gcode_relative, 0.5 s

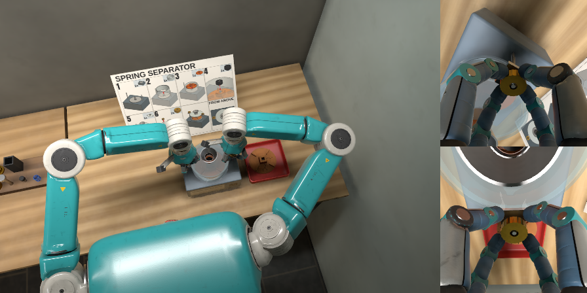R 360 -239 161, 0 0 -100, 69 -72 0, 31, tips 0 -22 123, 22 0 122, 0 23 123, -22 0 123. L 360 -79 162, 0 0 -100, 19 98 0, 20, tips 0 16 123, 17 0 122, 0 -17 122, -17 0 122. Base. Camera -77 -110 1246, 39 -8 -92, -21 -98 -1

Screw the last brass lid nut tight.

T1 G91 G1 X0.0 Y0.4 Z1.0 A0.2 B0.1 C47.4 S31.6
T1 M100 (ring) -1.3 0.0 0.1
T2 G91 G1 X0.0 Y0.0 Z0.0 A0.0 B0.0 C0.0 S4.8
